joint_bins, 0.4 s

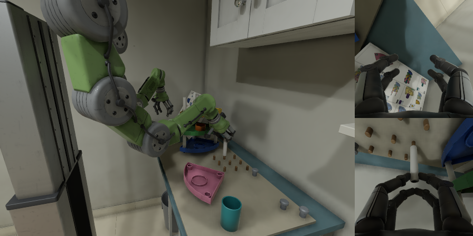R joints -36 5 25 74 147 75 86, 594 116 134, 63 23 -74, -34 94 0, 10, tips 18 -11 145, 18 15 146, -18 6 142, -18 -4 142. L joints 51 -5 35 93 125 144 24, 357 527 167, 16 14 -98, -66 75 0, 66, tips 18 41 147, 18 -41 147, -18 -41 147, -18 41 147. Torso joints 848. Base. Camera 147 -586 478, 25 92 -29, 96 -26 0

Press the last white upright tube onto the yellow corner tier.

123 135 153 135 105 180 109 0 128 128 128 128 128 128 128 128 128 128 128 128 128 128 128 128 128 128 128 134 128 128 128 128 128 128 128 128 128 128 128 128 128 128 128 128
